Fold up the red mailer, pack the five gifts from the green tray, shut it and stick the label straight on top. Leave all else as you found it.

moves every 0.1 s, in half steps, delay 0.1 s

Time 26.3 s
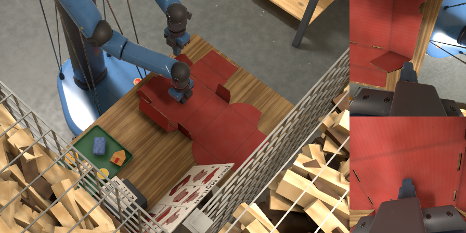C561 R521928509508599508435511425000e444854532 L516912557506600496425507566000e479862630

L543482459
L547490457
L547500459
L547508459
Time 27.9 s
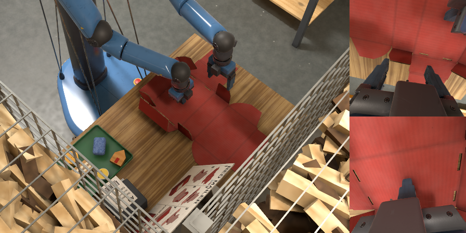C561 R521928509508599509435511425000e444854532 L559906519507600494425509566090e508849587

L521576481
L500582498
L486556512
L482516516
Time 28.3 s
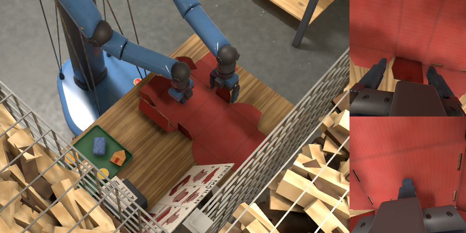C561 R521928509508599509435511425000e444854532 L561921516508600494425510566094e513843581

L482488516
L484474516
L479470519504500504500
L473472523508500508500
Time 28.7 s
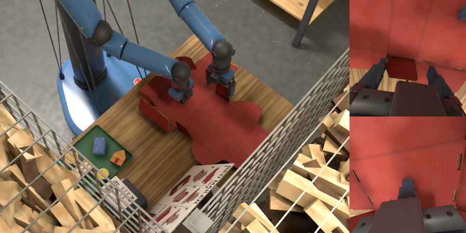C561 R521928509507599509435511425000e444854532 L558917519509599493425512566094e509848587

L469474531510504510500
L465480539512510512500
L465486545514520512500
L467492549516526512500
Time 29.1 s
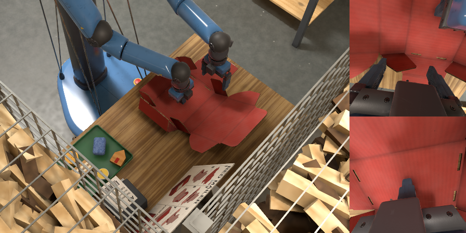C561 R521928509508599509435512425000e444854532 L552909525504600497429505570094e505851591

L475502541514526512500
L481508530512522510500
L483510526512518508500
L483510526510518508500
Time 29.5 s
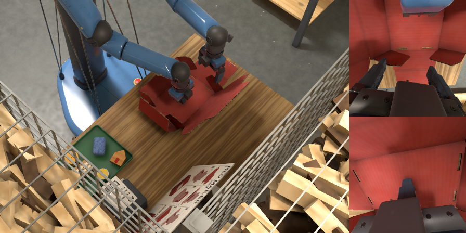C561 R521928509508599509435511425000e444854532 L547907533499600504442496581094e503853595

L481516528510514506500
L477522525508508506500
L484520518
hold
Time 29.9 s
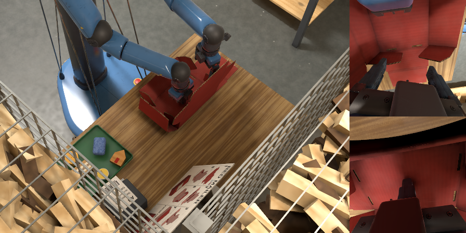C561 R521928509508599508435511425000e444854532 L542908538497600507449492586093e500855598

hold
hold
R472484503496500504500
R446444507492500508500
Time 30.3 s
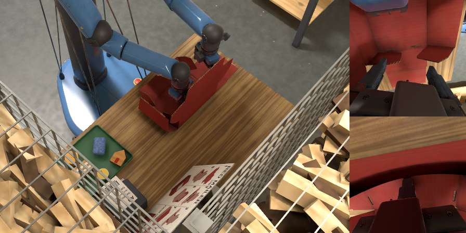C561 R521928510507599508435511425000e444854532 L542908538496600507449492586093e500855599

R436418504490500510500
R430416502490500510500
R420424498490500510500
R412436490492500512500
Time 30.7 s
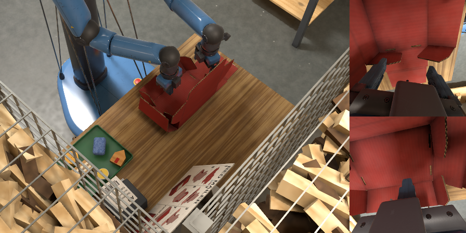C561 R506911510501600500434501425000e432859537 L542908538496600507449492586093e500856599

R409458472494500510500
R413482456494500508500
R449510465
R491528478
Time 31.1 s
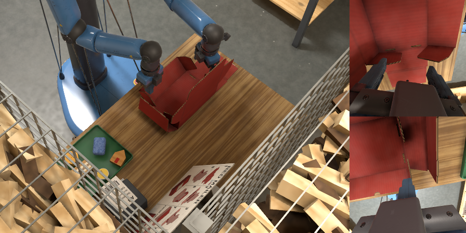C561 R487903503496600495434493425000e420861541 L542908538496600507449492586093e500855599

R517524478
R527516473
R529520471
R531520473
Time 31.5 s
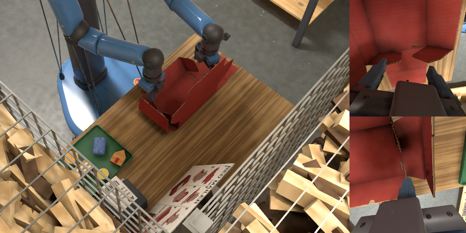C561 R491907498496600494434493425000e423860539 L542908538496600507449492586093e500855599

R531522475
R531528475
R529530479
R524528485 L500512500506498502495
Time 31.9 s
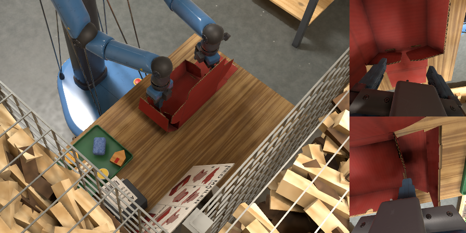C561 R499910493495600494435493425000e431859534 L542908538497600507449492586093e500855599

R514520492 L496512496506486502500
L494512494504474504489
L492512492502470502500
L494508490500470500488
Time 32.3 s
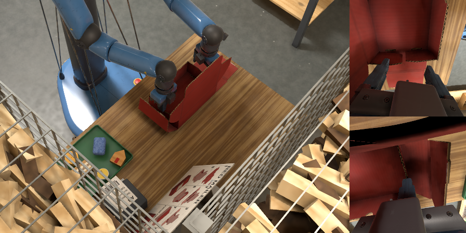C561 R501912491495600494435493425000e434857532 L541909537495600507439492579082e500855598

L496514490494472496500
R498506502 L498518492490478490500
R494486506 L498518496494488492500
R486466514
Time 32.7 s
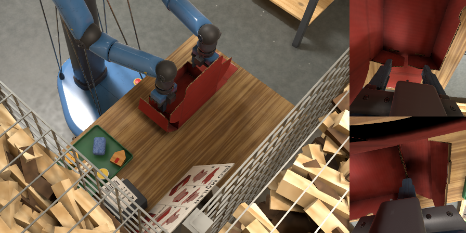C561 R501912492495600494435493425000e434857532 L540910535501600500426501567070e498856600

R463474535502502498500
R437492556506500496514
R420496564508500494506
R419494556512500490517
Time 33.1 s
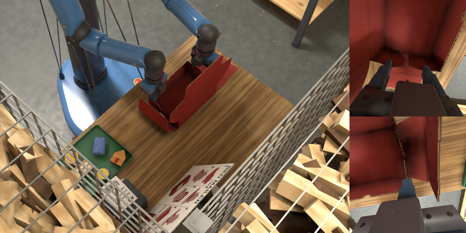C561 R490907501498600497434496425000e424860538 L540910535501600500425501566070e497857601

R434498518518500484500
R451504479525500481531
R461506459527500479500
R463506455527500477540
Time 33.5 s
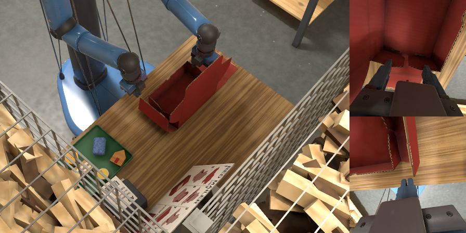C561 R476907502511599512435516426011e410862545 L540910535501600500425501566070e497857601

R465506455527500477531
R469502455525500477530 L500512500500500502500
R483502452525500479500
R501502448527500479508
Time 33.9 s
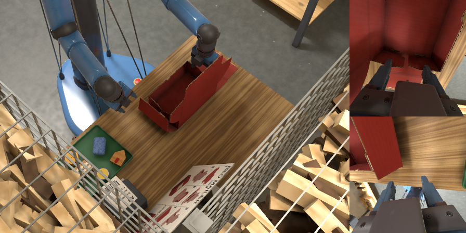C561 R469907493528591532441542432062e411862543 L540910535501600500425501566070e497857601

R536504439525500479500
R566508432523500481506
R578508430520500483500
R576506434518500484500
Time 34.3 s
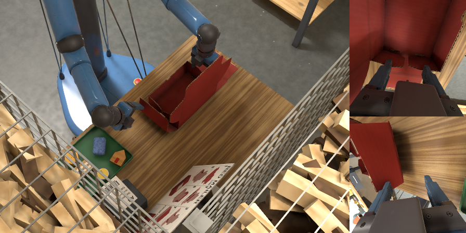C561 R479908479542577548449564442075e419859525 L540910535501600500425501566070e497857601

R549504457510502490500
R518502484
hold
hold
